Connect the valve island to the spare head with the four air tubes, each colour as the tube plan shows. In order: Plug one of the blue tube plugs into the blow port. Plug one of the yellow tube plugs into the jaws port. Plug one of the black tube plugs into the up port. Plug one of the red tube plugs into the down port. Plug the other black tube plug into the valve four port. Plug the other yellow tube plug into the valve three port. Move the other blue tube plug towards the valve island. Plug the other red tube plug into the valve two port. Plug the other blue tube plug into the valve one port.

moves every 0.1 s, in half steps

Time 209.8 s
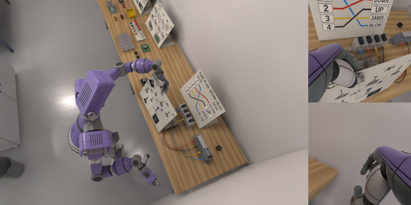C563 R512859273547584474542453422017t517525607i517569608m506544574r490540566e407848285 L521812430477563426419445478000t517449622i522437624m505437623r488438620e441792470

hold
L512500489497504501500
L524500475497508501500
L530498469497510501500
L528498468497510501500
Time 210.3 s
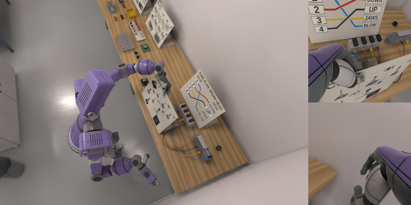C563 R512859273547584474542453422017t517525607i517569608m506544574r490540566e407848285 L525812425472562427418445484000t517449622i522436624m505437623r488439620e446792466

L526500472496508502500
L523500472
L521500471499504502500
L519498472500504500500
L518498473
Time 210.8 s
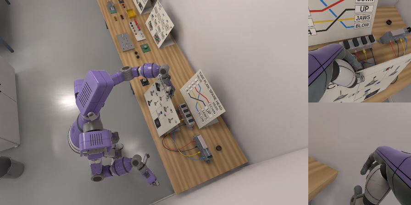C563 R512859273547584474542453422017t517525607i517569608m506544574r490540566e407848285 L531812418468561427418444489000t517449622i522436624m505437623r488439620e454790458

L518500473498500499500
L516500472
L516498472498502499500
L516498472
L515498474
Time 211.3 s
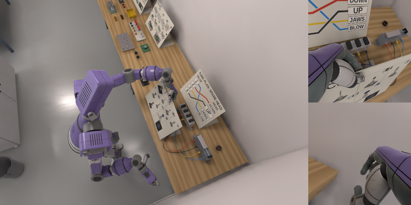C563 R512859273547584474542453422017t517525607i517569608m506544574r490540566e407848285 L536812410467561427418444490000t517449622i522436624m505438622r488440620e458789452

L510500485
hold
hold
hold
L502498501498500499500
L505498503497500498500
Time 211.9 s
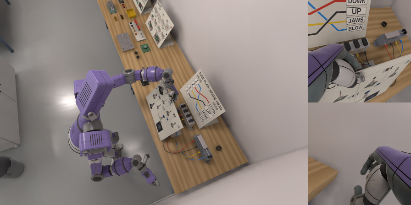C563 R512859273547584474542453422017t517525607i517569608m506544574r490540566e407848285 L537812409468561427417444490000t517449622i522436624m505438622r488440620e459788451

L507498504495500497500
L507498504496500495500
L506498506496500495500t503469480i498523490
L506498506494498494500
L507498504493498496500
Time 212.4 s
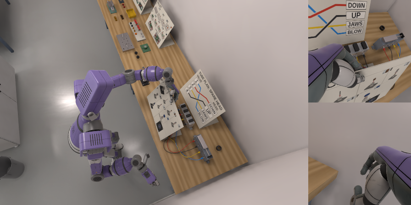C563 R512859273547584474542453422017t517525607i517569608m506544574r490540566e407848285 L539812411471559425415448492000t518449622i522436624m505438622r488441619e459789451

L507498504495500497500
hold
hold
hold
hold
Rt504502501i500503502m500500501
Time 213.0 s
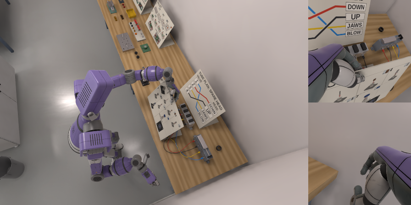C563 R512859273547584474542453422017t517525607i517569608m506544574r490540566e407848285 L539812411471558424415449493000t518449622i522436624m505438622r488441619e459789450

Rt525515502i499520508m499499515r500499506 L502498501
Rt543534495i501548505m497529546r498508533
Rt545551482i504560494m497581545r495550553 L500498500
Rt524559470i508548486m499603516r492594533
Rt496551468i509529483m501579487r492596499
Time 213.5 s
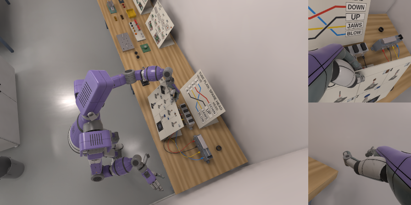C563 R512859273547584474542453422035t571582588i522634606m503630621r483606621e407848285 L539812411471558424415449493000t518449622i522436624m505438622r488441619e459789450

Rt487531479r498560477
Rt492510492i502502499m500507494
Rt498494506i494478518m499481511r501496503
Rt495478513i491445529m499433515r503451521
Rt483465513i492419522m501403484r506409502
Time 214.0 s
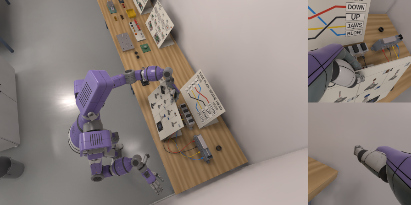C563 R512859273547584474542453422012t557595581i520620617m503623622r483630610e407848285 L539812411471558424415449493000t518449622i522436624m505438622r488441619e459789450

Rt471456503i498427507m503420458r507409464
Rt472463495i501457498m502461456r505446451
Rt480476494i501485497r502484466
Rt488488496i500496499m500498493 Lr500502500
Rt496497498i500497499m500500495r500500494
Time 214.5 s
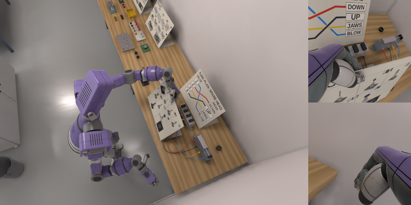C563 R512859273547584474542453422000t523546582i517550625m506543578r490539571e407848285 L539812411471558424415449493000t518449622i522436624m505438622r488440620e459789450

R498500521498490499500t497497498r500501495
R495498554495474497500 Lm500506497r501501500
R492496585493460496500e467488485
R491496602492454495500e468484479
R491498609490450493500e475482476
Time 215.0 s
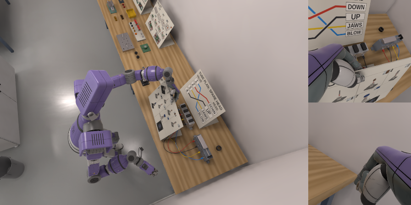C563 R510859290555582483559448438000t521544580i517548625m506544575r490540566e401845282 L539812411471558424415448493000t518449622i522436624m505438622r489439620e459789450

R492498607492450495500e484484477
R492498610492448495500e495484475
R493496608492448495500e508486474
R492496610492448495500e518488473
R492496610492448495500
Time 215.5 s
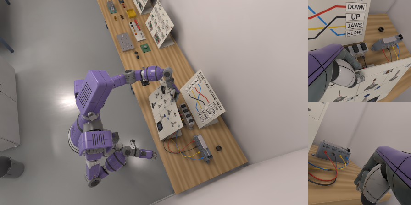C563 R508858323562578506577440480000t521544580i517548625m506544575r490540566e401842277 L539812411471558424415449493000t518449622i522436624m505438622r489439620e459789450

R493496608492448495500
R495496609490446493500
R496496608492448495500e565494478
R495496609492448495500e580492481
R496496608492448495500
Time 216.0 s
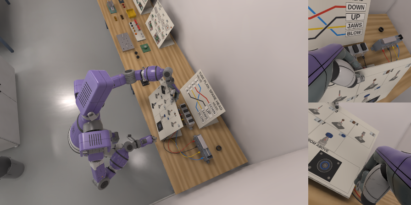C563 R506857354558576529573436523000t521544580i517548625m506544575r490540566e415841272 L539812411471558424415449493000t518449622i522436624m505438622r489439620e459789450

R495494609491446496500
R501496601491452496500
R509500592493460496500 Lm500505498r500503499
R517506573497472498500
R523508553498484499500
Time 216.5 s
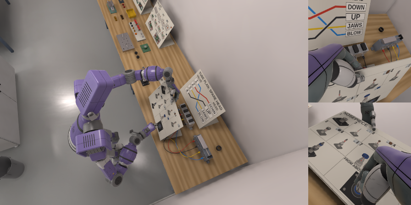C563 R508857379548577542558436550000t521544580i517548625m506544575r490540566e438840277 L539812411471558424415449493000t518449622i522436624m505437622r489439620e459789450

R526510536
R526512526500498500500
R525512524
R523512523
R522510514
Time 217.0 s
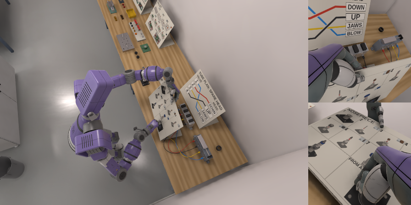C563 R514861386548577543557436551000t521544580i517548625m506544575r490540566e444842285 L539812411471558424415449493000t518449622i522436624m505437622r489439620e459789450

R517506499 L503502499498498499500
R515506491 L505504496497498498500
R515506488 L505504496497498498500
R517508489 L507504497497498498500
R515510488 L507508497497498498500
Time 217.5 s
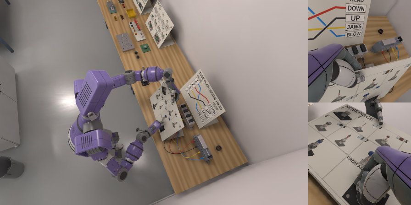C563 R518862384548577543557436551000t521544580i517548624m506544575r490540566e446842285 L541813410473557423414450493000t517449622i522436624m505437622r489439620e459790450

R510512492 L504510498497498498500
R505512496 L501510498
R503512499 L500510500
R501510498 L500510500
R500508500 L500508500t502469480r500505498
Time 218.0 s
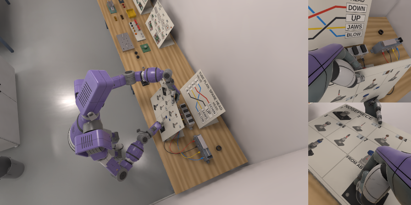C563 R519865383548577543557436551000t521544580i517547624m506544575r490540566e445842285 L541816410475557422413451493000t518449622i522436624m505437622r489439620e459792450

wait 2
Ri500501500
hold
L500498500500500500500
Ri499504501
L500500500
Ri499505501
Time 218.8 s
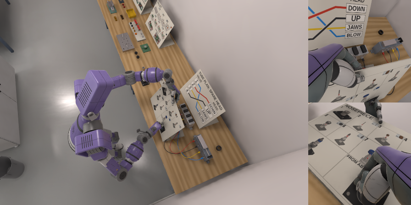C563 R519866383548577543557436551000t521544580i517547624m506544575r490540566e445842285 L542816411475557422413451493000t517449622i522436624m505437622r489439620e459792450

L500502500t501481489i498514495m500503499r500502499
Ri500498500 L498506499t500497499i499503500m500501500r500501500
Ri500496499 L497508498501500503500t500501500i500499500m500499500r500499500
Ri500501501 Lt500501500i501499500m500498500r500498500
Ri500497499 Lt500501500i501498500m500498500r500497500
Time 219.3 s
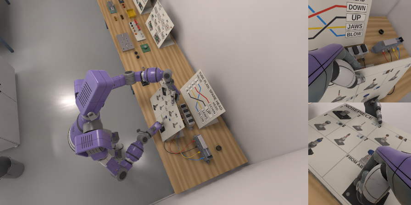C563 R519866383548577543557436551000t521544580i518545623m506544575r490540566e445842285 L541817410474557422413451492001t518451623i522434625m505436622r489438620e459792450

Lt500502500i501498500m500497500r500497500
Ri501496499 Lt499514501i500492500m500491502r500492501
Lt498526502i499484500m500485503r500487501
Ri500501500 Lt498528502i498482500m500482503r499486501
Ri499503501 Lt498521501i499490500m500489501r499490501
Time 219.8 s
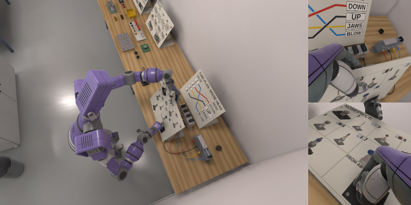C563 R520865383548577543557436551000t521543580i518543623m506544575r490540566e445842285 L541817410474557422413450492038t516473625i522419625m505421625r488425621e459793450

Rt500501500i499502501 Lt499511500i499499500r499496500
Ri499502501 Li500504500m499501500r499500500
Ri499503501 L504492505501500498500i500505500m499503500r500501500
Ri499505502 L510476518507500497500t500501500i500505500m500504500
R492496497 L514460530509500497500m500504500
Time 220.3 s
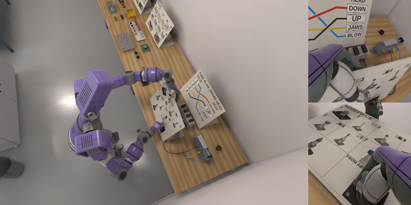C563 R519865383548577543557436551000t521544580i518545623m506544575r490540566e445842285 L542815412475559423413451492049t515483625i521421625m504419625r487422622e459790450

R474486492i499505502 L516454537512498496500m500504500
R457476479500498500500i500502501 L509452542514498497500m500502500
R453470452500494500500i500499500 L495444552514500497500
R457472426500492500500 L477440561512500500500
R466474406500490500500 L462436573512498503500
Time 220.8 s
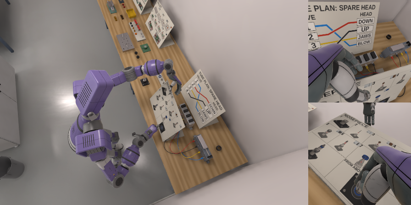C563 R510859373546577544555436553000t521544580i517548625m506544575r490540566e439837272 L542801425477568430412454485047t515484625i521422625m504422625r488422622e460779451

R472474398500488500500 L452438576513498506500
R475476393500486500500 L449438577513498506500
R475476393500486500500 L448438576511498505500
R474476394502486501500 L449440574510500507500
R474476394500486500500 L450442572510500507500
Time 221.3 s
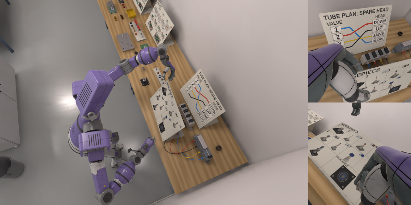C563 R502852345541577550548436559000t521544580i517547624m506544575r490540566e428814249 L528784446475574437415452478047t515484625i521422625m504422625r488422622e453769460

R475478395500488500500 L457448562510500507500
R476478398500488500500 L467460550509500504500
R480480410500490500500e451444480 L485480523
R485484425499492502500e459464490
R493494457499496502500e479482496 L500502500
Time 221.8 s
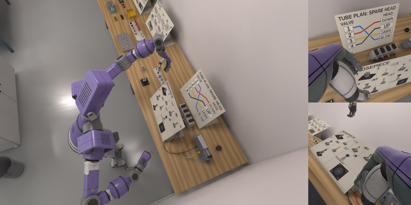C563 R496846320535577554542436564000t521544580i517547624m506544575r490540566e414797241 L521776457473577442416451475047t515484625i521422625m504422625r488422622e450762461

hold
R502500497
R501498498500500500500
hold
hold
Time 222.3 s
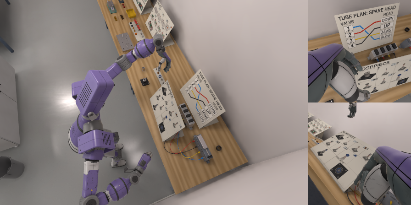C563 R495846319534577554542436565000t521544580i517547624m506544575r490540566e414796241 L521776457473577442416451475047t515484625i521422625m504422625r488422622e450762462

hold
hold
hold
hold
hold
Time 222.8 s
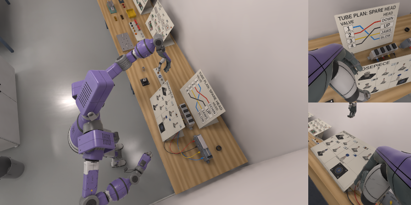C563 R495846318534577554542436565000t521544580i517547624m506544575r490540566e414796241 L521776457472577442416451475047t515484625i521422625m504422625r488422622e450762462

done
